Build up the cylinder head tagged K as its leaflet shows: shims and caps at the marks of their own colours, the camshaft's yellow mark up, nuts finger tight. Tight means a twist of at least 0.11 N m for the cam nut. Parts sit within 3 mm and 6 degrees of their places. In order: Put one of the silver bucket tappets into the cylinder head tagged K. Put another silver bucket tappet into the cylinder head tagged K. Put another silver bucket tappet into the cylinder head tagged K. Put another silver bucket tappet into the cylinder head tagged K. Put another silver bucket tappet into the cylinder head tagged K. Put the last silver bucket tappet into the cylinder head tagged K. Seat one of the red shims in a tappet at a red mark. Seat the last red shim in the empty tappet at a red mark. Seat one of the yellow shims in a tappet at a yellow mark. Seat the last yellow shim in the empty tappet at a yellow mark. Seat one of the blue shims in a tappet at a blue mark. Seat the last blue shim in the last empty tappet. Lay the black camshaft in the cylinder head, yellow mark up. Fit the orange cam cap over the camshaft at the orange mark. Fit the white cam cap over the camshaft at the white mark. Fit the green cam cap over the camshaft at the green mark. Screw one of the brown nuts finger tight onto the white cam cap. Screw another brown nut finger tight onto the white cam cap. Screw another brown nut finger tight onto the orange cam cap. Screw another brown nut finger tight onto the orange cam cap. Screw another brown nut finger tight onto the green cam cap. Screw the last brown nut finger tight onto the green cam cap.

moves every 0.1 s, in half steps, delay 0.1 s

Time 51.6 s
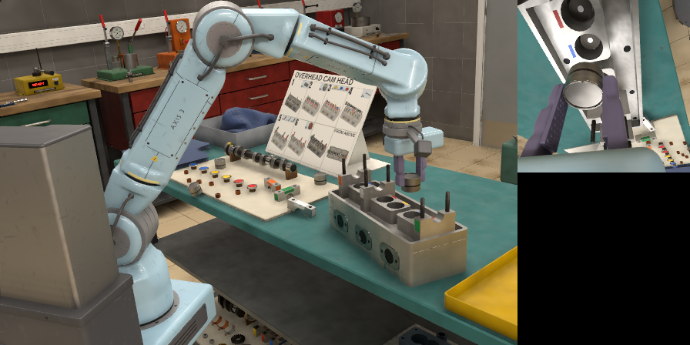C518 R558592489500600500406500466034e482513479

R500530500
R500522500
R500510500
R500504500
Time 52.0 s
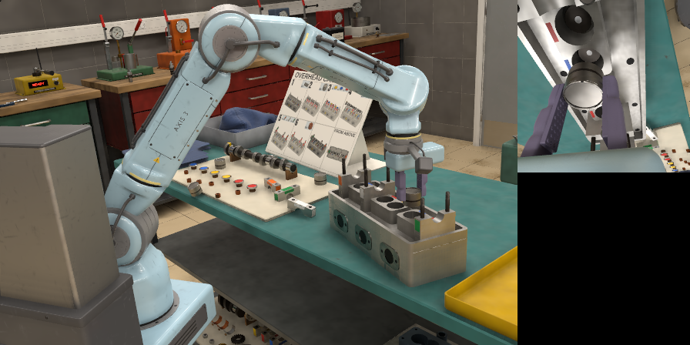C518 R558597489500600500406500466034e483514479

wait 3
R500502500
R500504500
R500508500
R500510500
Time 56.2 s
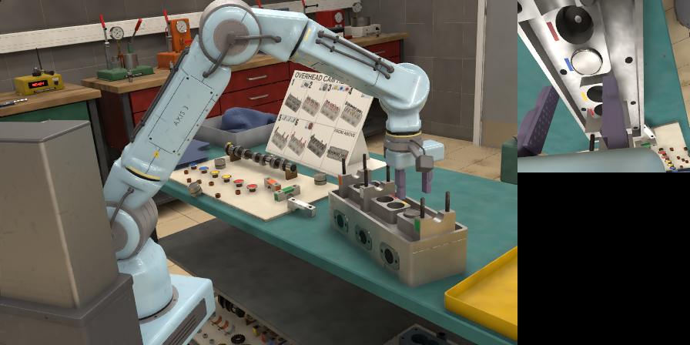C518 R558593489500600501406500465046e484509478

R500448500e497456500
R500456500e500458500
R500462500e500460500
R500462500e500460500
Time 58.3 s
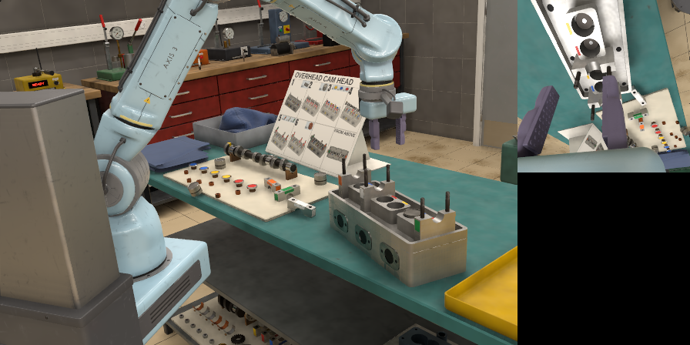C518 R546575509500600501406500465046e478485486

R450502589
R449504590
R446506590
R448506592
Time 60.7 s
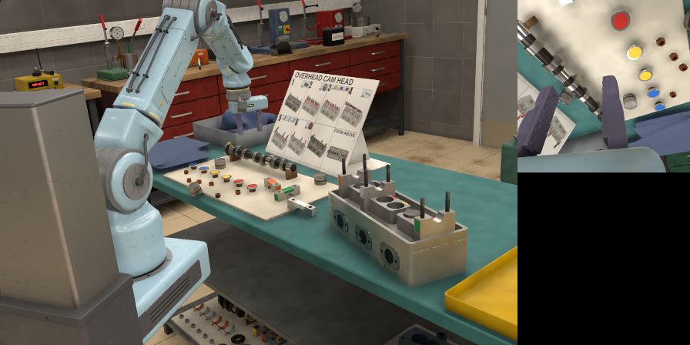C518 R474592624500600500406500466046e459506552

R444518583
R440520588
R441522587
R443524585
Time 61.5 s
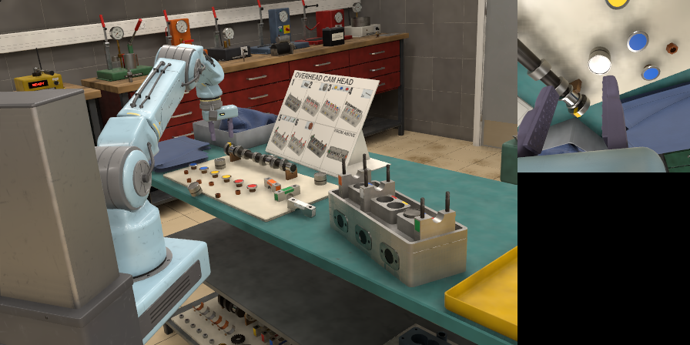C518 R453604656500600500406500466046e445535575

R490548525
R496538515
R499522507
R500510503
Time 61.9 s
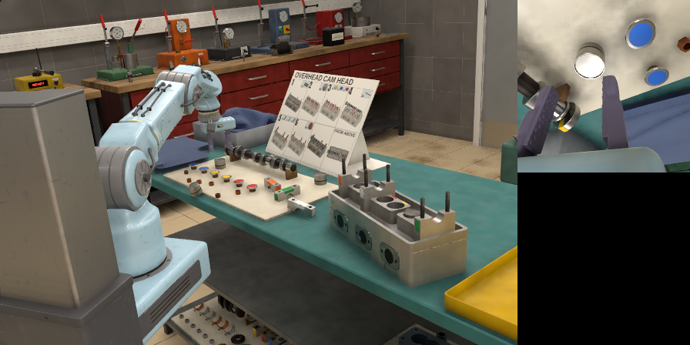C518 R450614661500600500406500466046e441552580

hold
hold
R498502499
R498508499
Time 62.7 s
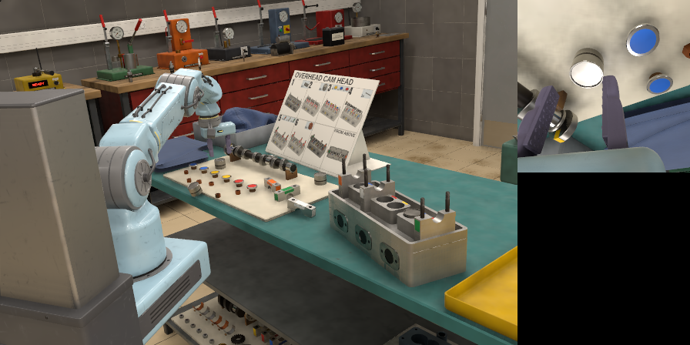C518 R450618661500600500406500466046e441553581

R500528500
R500522500
R502516501
R502512501
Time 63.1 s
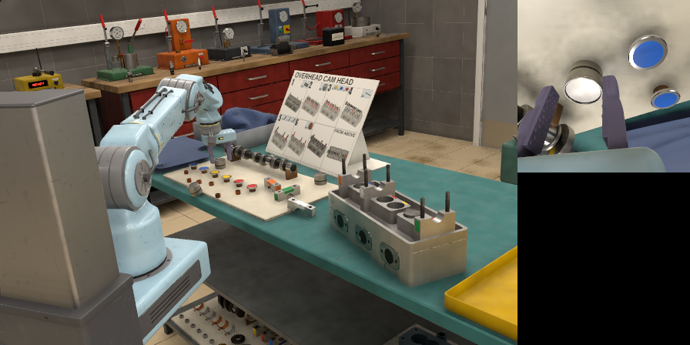C518 R450624661500600500406500466046e441556581

R502506501
hold
hold
R500502500500500500460
R500502500500500500460
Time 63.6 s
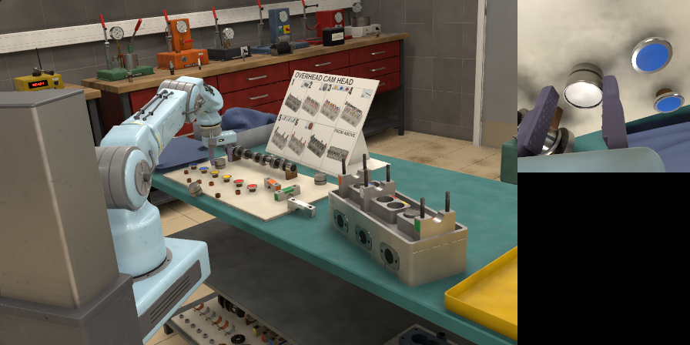C518 R450624661500600500406500466046e442557581

R500500500500500500460
R500498500500500500460
hold
R500500500
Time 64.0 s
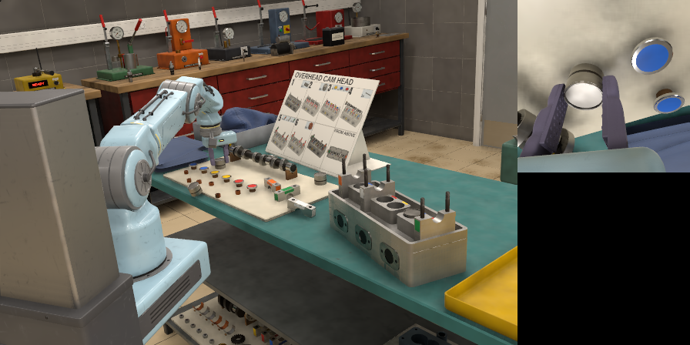C518 R450624661500600500406500466034e442557581

hold
hold
R500490500
R501478498
R501464498
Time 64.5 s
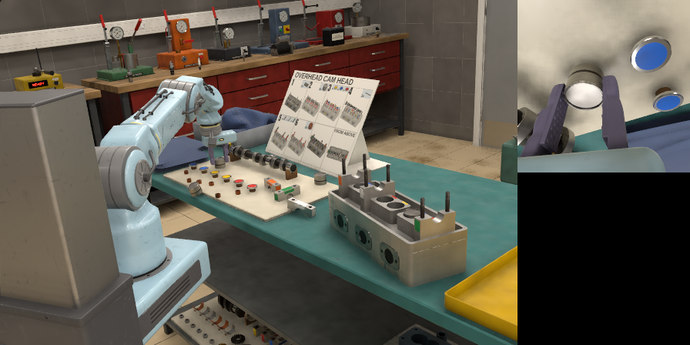C518 R450622661500600500406500466034e442555581

R504454495
R510444488
R522438474
R534444453e541408463
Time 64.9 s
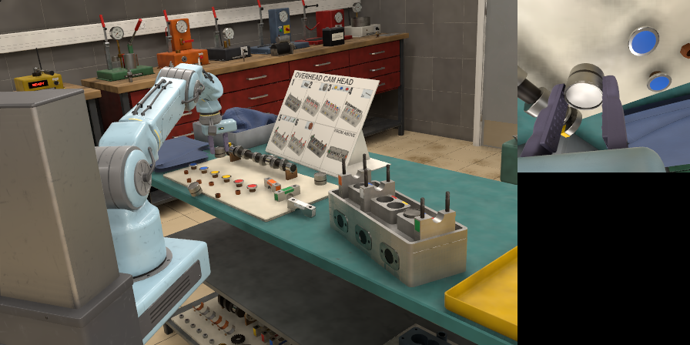C518 R453611658500600500406500466034e444544578

R545456436499500502500e549402453
R551466428
R551470428
R554474425
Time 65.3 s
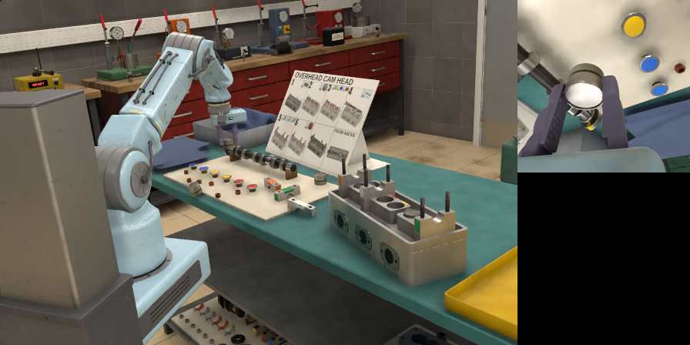C518 R463603643500600500406500466034e453524567

R554472425
R553472427
R553474427
R553474427
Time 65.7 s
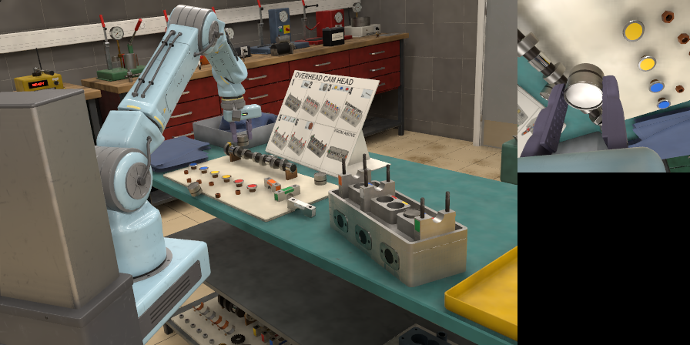C518 R475597627500600500406500466034e461511555

R553472427
R553472427
R553474427
R555474424
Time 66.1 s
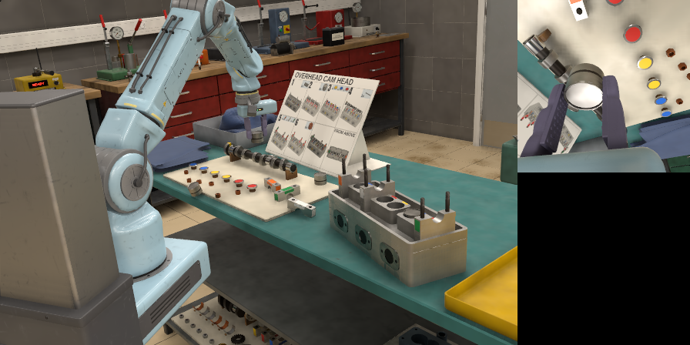C518 R486592611500600500406499466034e465501543

R554474425
R553474430
R554476428
R555478424
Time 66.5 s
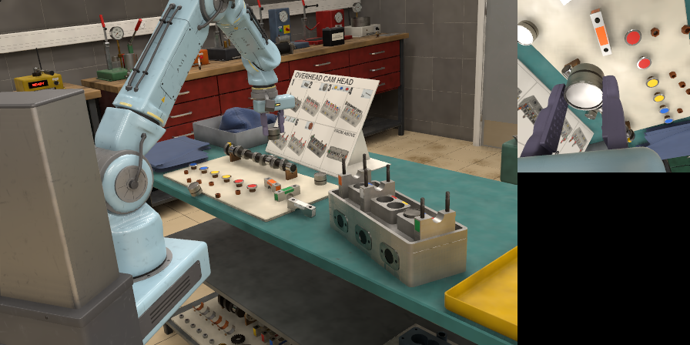C518 R498586595500600500406500466034e469494531

R555480424
R554482428
R557484425
R555486424
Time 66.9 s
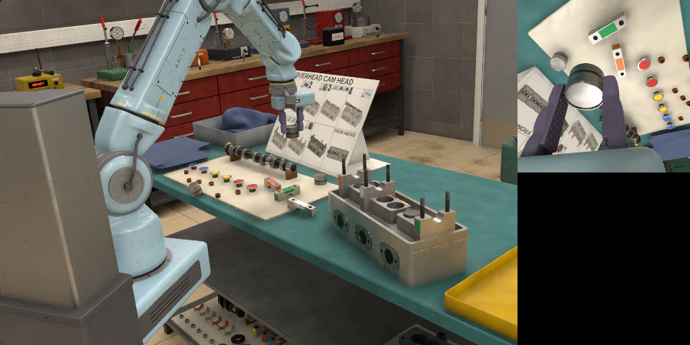C518 R510582578500600500406499466034e471490520

R552488424
R554490422
R555490424
R554492425
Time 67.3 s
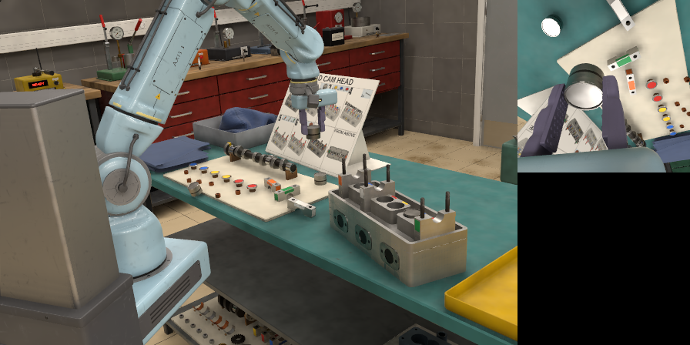C518 R522580562500600500406500466034e474488510

R554494425
R555496424
R555498424e523504459
R554506425
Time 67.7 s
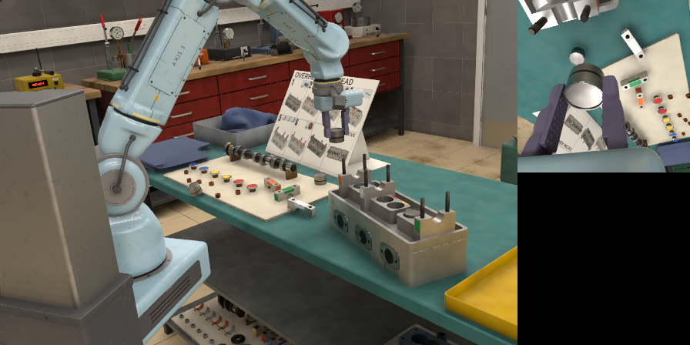C518 R534579546499600500406499466034e478488502

R551518428
R535540448
R521556468
R510560485
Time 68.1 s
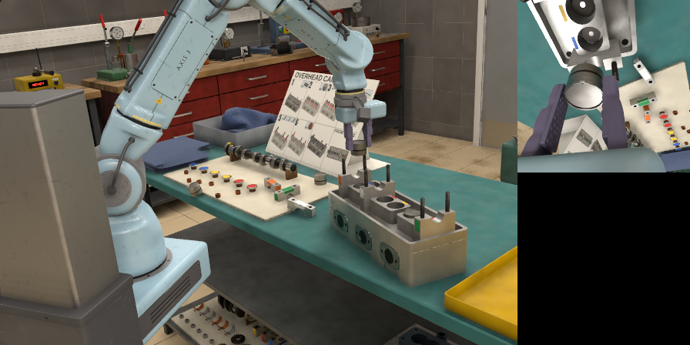C518 R542587534499600500406499466034e484491498

R503550497
R499540502
R500524500
R500512500
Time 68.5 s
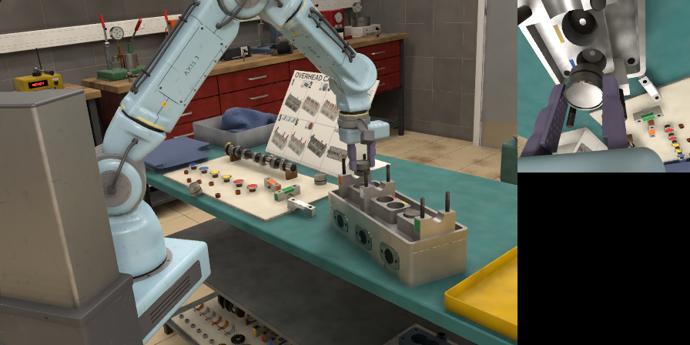C518 R542596533499600500406499466034e488494499

R500504500
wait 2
R500500500
R500502500
R498506499
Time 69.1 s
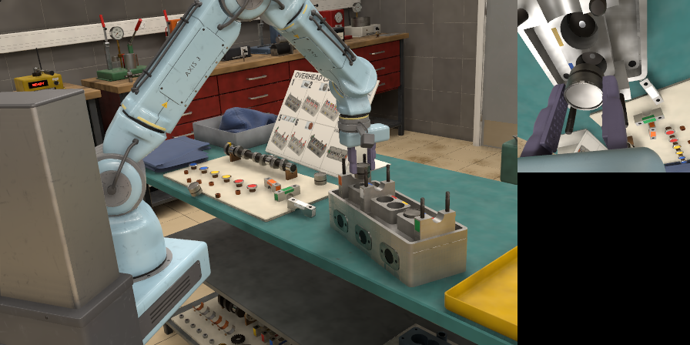C518 R542597533500600500406499466034e489495499

R498508499
R497508500
R497510500
R497510500
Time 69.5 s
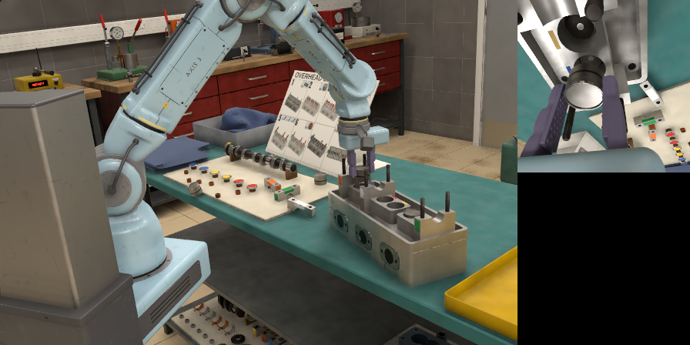C518 R542598533500600500406499466034e489495499

R499512502
R499512502
R500510500500498500500
R500508500
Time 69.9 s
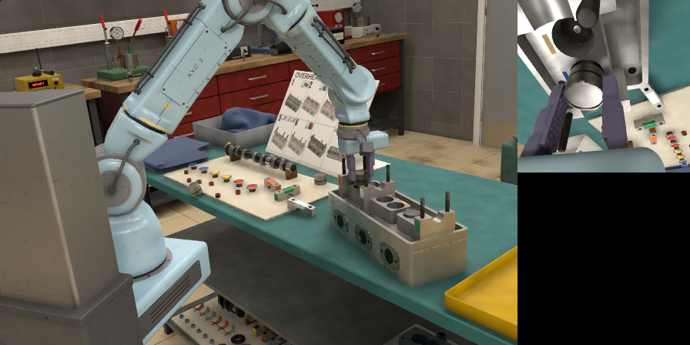C518 R542601533499600500406499465034e490496500

R500510500
R500510500
R500510500
R500510500
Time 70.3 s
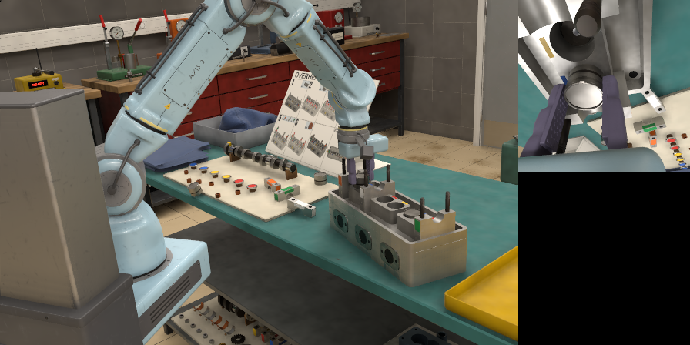C518 R542603533500600500406500465034e491497500

R500508500
hold
hold
hold
R500500500500500500514
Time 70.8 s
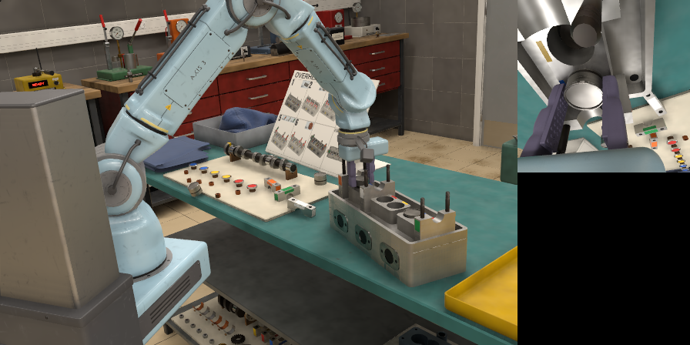C518 R542604533500600500406499465034e492498500

R500500500500500500513
hold
hold
R498500499
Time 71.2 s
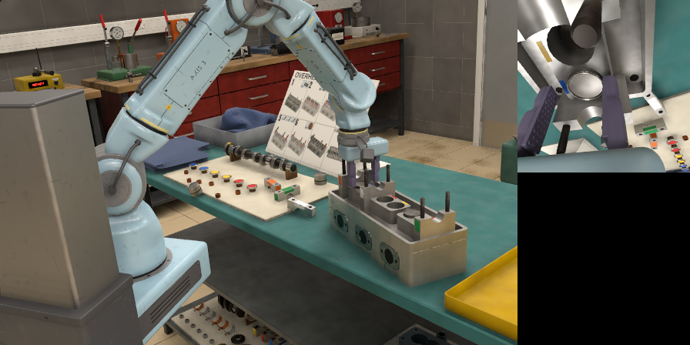C518 R542604533500600500406499465047e492498500

hold
R498500499
hold
hold
R500486500
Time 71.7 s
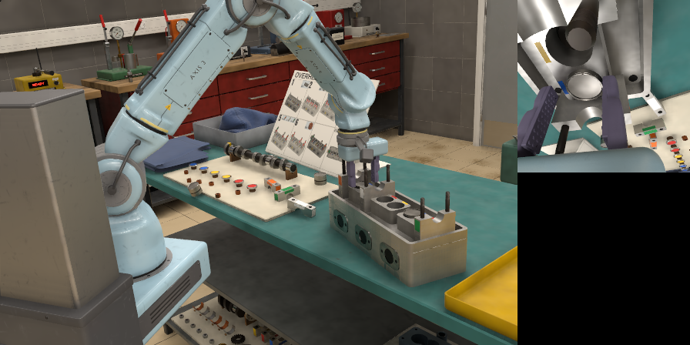C518 R541604533500600500406499465047e492498500

R500472500
R500454500
R500438500
R499420502
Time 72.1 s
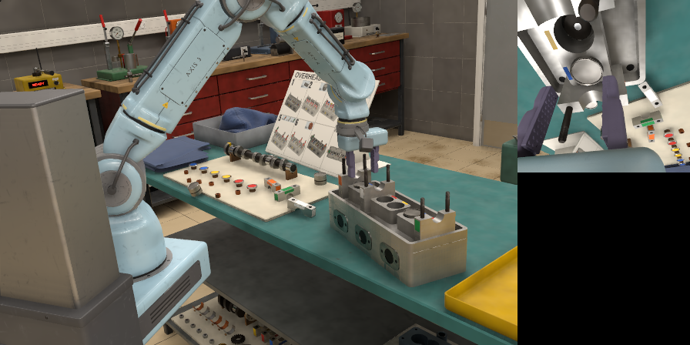C518 R541595533500600500406499465047e487494499

R497412510500498500500
R490434531498488499500
R482464553498476496500
R475490571497468495500
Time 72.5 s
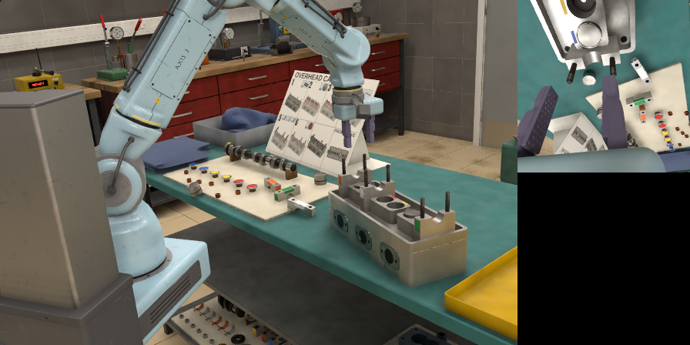C518 R539581539501600499410501457047e480489499

R470504577498464493500
R469512581498464493500
R471512580498464493500
R471512580498464493500
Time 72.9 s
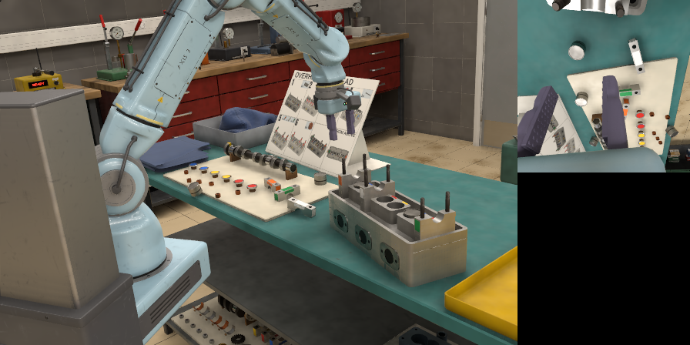C518 R533582557507600498425504434047e479490508

R471510580498466493500
R471510580498466493500
R471512582498464493500
R471512582499464494500
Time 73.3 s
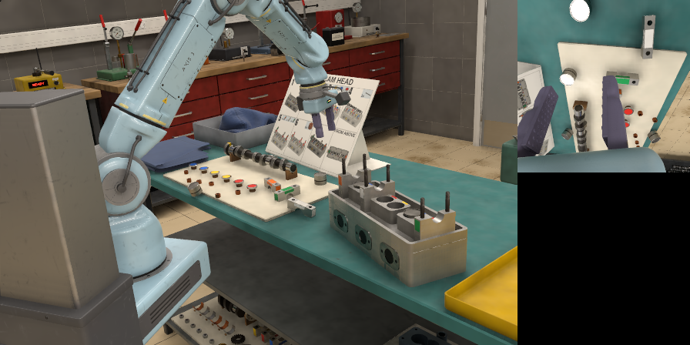C518 R527584572512599499442506418047e479492514

R470510584499464494500
R469508581498464493500
R468508583498464493500
R469508581498466493500
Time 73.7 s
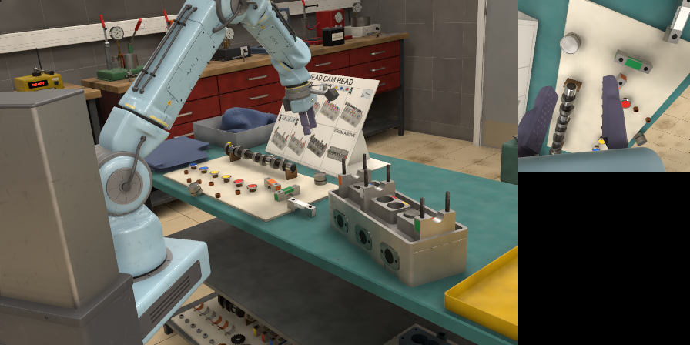C518 R520587592517599501470506405047e478498527

R468510583498464493500
R469510581498464493500
R471510580498464493500
R472510581498464493500
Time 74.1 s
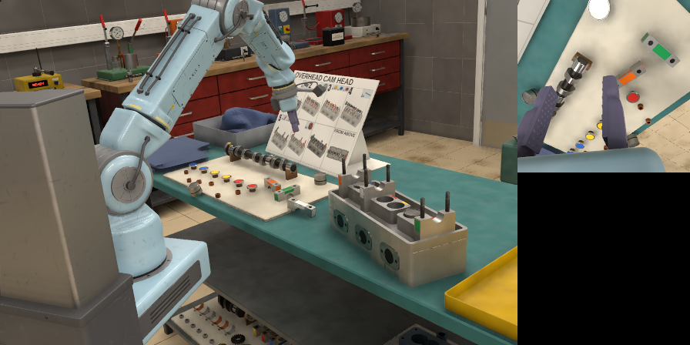C518 R513589610521598505498505400047e477505538

R471510582498464493500
R472510581498466493500
R471512582498464493500
R469514581498464493500
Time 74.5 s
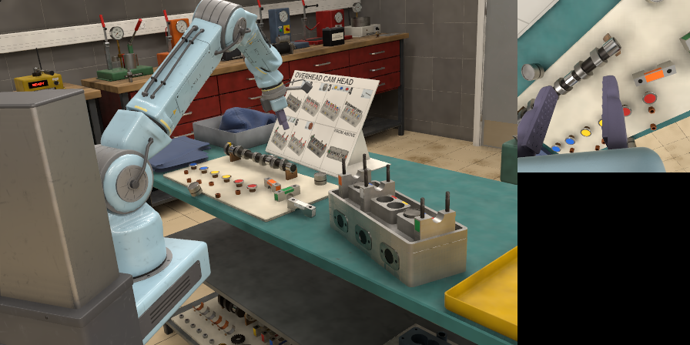C518 R507591628524597509524503403047e474514549

R472518578499464494500
R476528573499466494500
R477540572499468494500
R478554570502476494500
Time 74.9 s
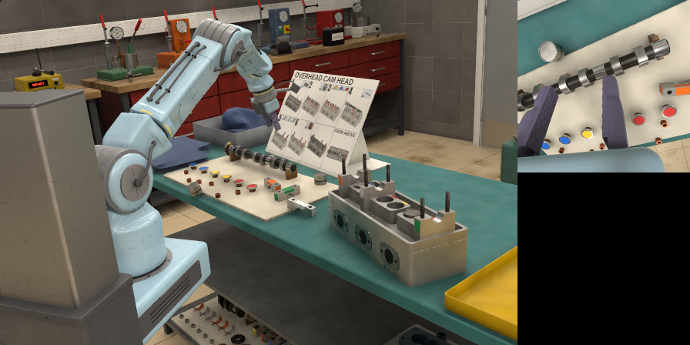C518 R501597644525596514548500412047e471526560

R482564568504482495500
R488564555503486497500
R492556540503488497500
R496540527503492497500
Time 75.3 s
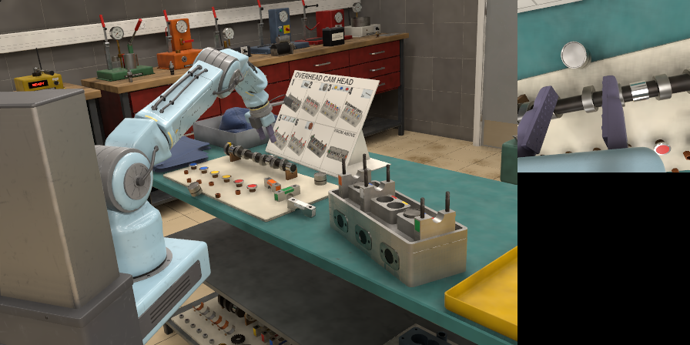C518 R498610656526595518558500419047e467543569

R498528519501494498500
R500514510
hold
hold
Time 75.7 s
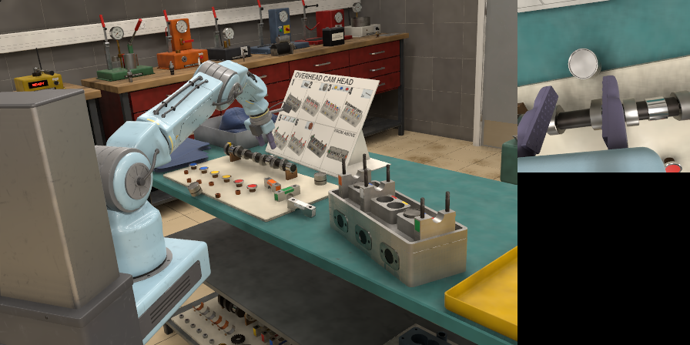C518 R497614659526595520561500420047e466547571

hold
hold
R500506500
R502510501
R503512503
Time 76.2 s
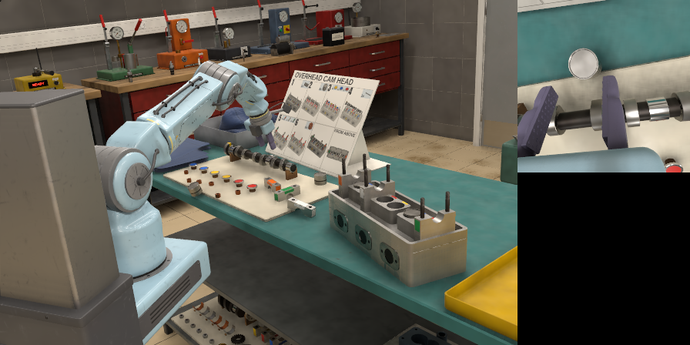C518 R498615659526595520561500420047e466548572

R502510504
R502510504
R500512503
R502512501
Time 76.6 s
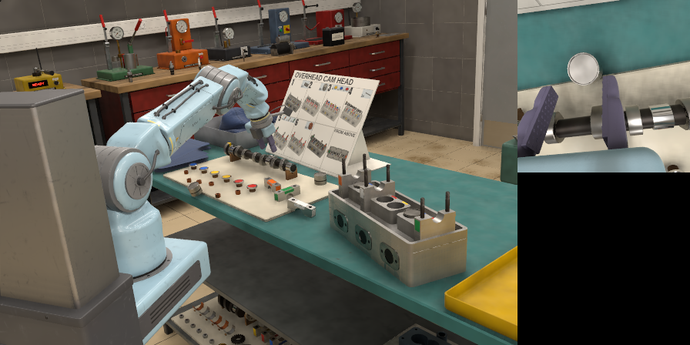C518 R498618660526595520561500420047e466551572

R503512503
R503512503
R502512504
R502510504
